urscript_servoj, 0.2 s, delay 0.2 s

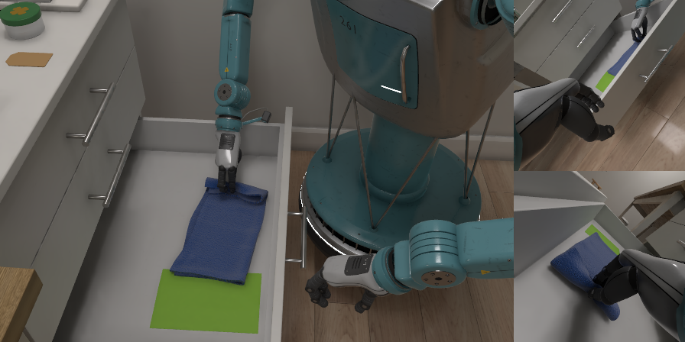R joints 7 47 -44 94 -42 -5 67, 361 -220 317, 12 11 -99, 76 62 16, 3, tips 16 34 125, 22 51 126, 3 51 125. L joints 68 70 -81 117 67 -30 -14, 478 234 495, 0 0 -100, -49 87 0, 41, tips 15 -19 124, 21 -74 125, 4 -75 125. Torso joints 21. Camera 861 479 1227, -45 -54 -71, -76 65 -1
servoj([0.1297, 0.8151, -0.7700, 1.6479, -0.7301, -0.0807, 1.1656]) # right
rq_move(248) # right
set_thumb([0.016, 0.034, 0.125]) # right
set_index([0.022, 0.051, 0.126]) # right
set_middle([0.003, 0.051, 0.125]) # right
servoj([1.1936, 1.2173, -1.4093, 2.0356, 1.1613, -0.5183, -0.2511]) # left
rq_move(147) # left
set_thumb([0.015, -0.019, 0.124]) # left
set_index([0.021, -0.074, 0.125]) # left
set_middle([0.004, -0.075, 0.125]) # left
set_torso([0.021])

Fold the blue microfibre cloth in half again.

servoj([0.1291, 0.8149, -0.7697, 1.6488, -0.7299, -0.0824, 1.1646]) # right
rq_move(190) # right
set_thumb([0.015, 0.021, 0.124]) # right
set_index([0.021, 0.073, 0.125]) # right
set_middle([0.004, 0.075, 0.126]) # right
rq_move(146) # left
set_middle([0.005, -0.075, 0.125]) # left
